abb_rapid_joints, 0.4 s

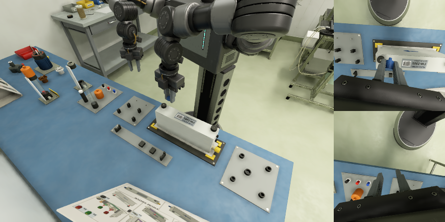R joints 116 27 -108 135 -70 13 156, 391 -179 132, 0 0 -100, -65 76 0, 34. L joints 124 27 -112 127 -67 21 18, 422 179 177, 0 0 -100, -15 99 0, 19. Torso joints 706. Base. Camera 715 570 623, -39 -56 -73, -79 61 -4
T_ROB_R: MoveAbsJ [116.0,27.3,-107.6,134.8,-70.2,12.8,155.6], vmax, fine, tool0;
T_ROB_R: g_MoveTo 33.9;
T_ROB_L: MoveAbsJ [124.5,26.8,-111.5,127.4,-67.2,21.2,17.7], vmax, fine, tool0;
T_ROB_L: g_MoveTo 19.3;
Set_torso [705.6];
Set_base [0.0,0.0,0.0];

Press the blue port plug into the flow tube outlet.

T_ROB_R: MoveAbsJ [116.2,27.1,-107.3,135.3,-70.2,12.9,156.4], vmax, fine, tool0;
T_ROB_L: MoveAbsJ [124.7,27.0,-111.3,128.0,-67.2,21.2,18.3], vmax, fine, tool0;
T_ROB_L: g_MoveTo 9.3;
Set_base [59.0,-4.7,-9.3];
